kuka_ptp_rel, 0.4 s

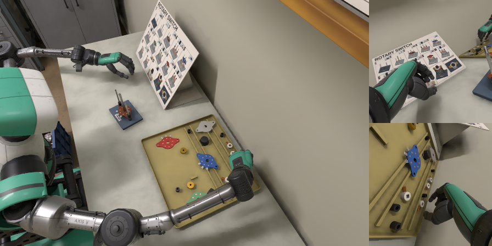R joints 120 43 -78 39 115 -69 -98, 793 -377 45, 56 -12 -82, 21 98 0, 17, tips 15 25 124, 15 69 125, 7 43 74, -10 40 66, -22 40 59. L joints 111 97 -79 133 73 -19 35, 569 224 78, 50 -43 -75, -75 22 -63, 20, tips 15 -30 124, 21 -64 125, 4 -65 125, -12 -65 122, -27 -67 109. Torso joints 55. Base. Camera 432 -577 806, 27 51 -82, 89 -45 2

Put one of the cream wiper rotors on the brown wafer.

R: PTP_REL {A1 -0.53, A2 0.46, A3 0.13, A4 0.72, A5 -0.01, A6 0.42, A7 0.03}
R: GRIP(16.9)
L: GRIP(20.0)
